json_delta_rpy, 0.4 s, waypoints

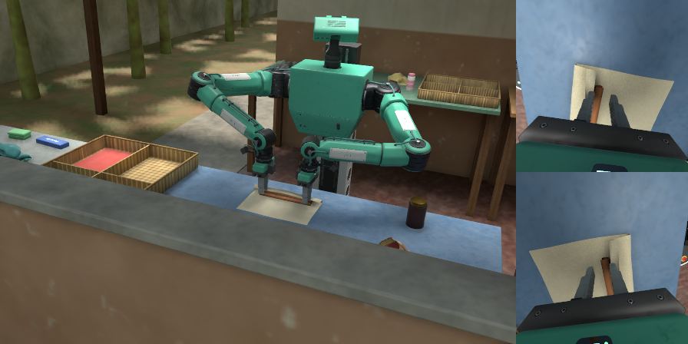R 535 -110 36, -1 0 -100, -100 0 1, 28. L 535 70 35, 0 0 -100, 100 0 0, 28. Base. Camera 2157 549 903, -84 -35 -41, -40 92 2

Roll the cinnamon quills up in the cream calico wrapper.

{"right": {"position": {"x": 11.4, "y": 0.2, "z": 0.3}}, "left": {"position": {"x": 10.2, "y": 0.4, "z": 0.4}}, "base": {"forward": 0.0, "left": -0.1, "turn_left": 0.0}}
